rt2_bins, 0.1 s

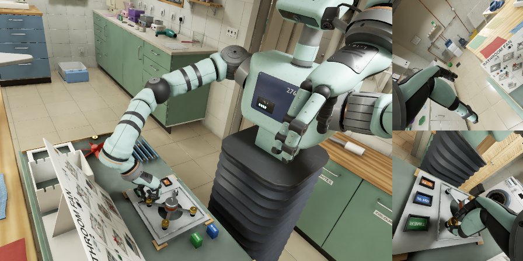R 465 -114 904, 0 -1 -100, -77 64 -1, 7, tips 12 26 104, 13 53 104, 5 37 61. L 511 268 1368, 0 0 -100, -100 0 0, 81, tips 13 10 103, 18 -89 104, 3 -90 105. Base. Camera 797 367 1512, -62 -60 -51, -75 65 14

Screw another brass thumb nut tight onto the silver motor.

0 129 127 128 128 128 97 255 129 131 125 129 125 125 128 128 128 128 128 128 128 128 128 0 128 128 128 128 128 128 128 128 128 128 128 128
